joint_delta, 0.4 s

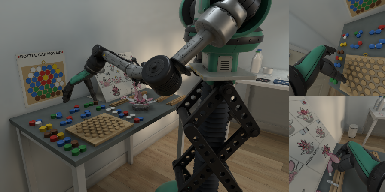R joints -15 13 18 101 -35 -77 133, 317 -552 76, 47 -40 -79, -61 -79 4, 13, tips 15 26 125, 15 65 125, 6 43 72, -10 40 64, -21 40 58. L joints 45 15 -56 85 14 -76 53, 549 14 166, 0 0 -100, -100 0 0, 96, tips 15 12 123, 21 -106 124, 4 -106 125, -13 -107 122, -28 -104 102. Torso joints 356. Base. Camera 279 882 476, 0 -95 -32, -100 0 1

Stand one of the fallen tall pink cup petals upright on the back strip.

R413488459512364624720496t500503500i500498500m500500500r500500500l500500500 B500500500
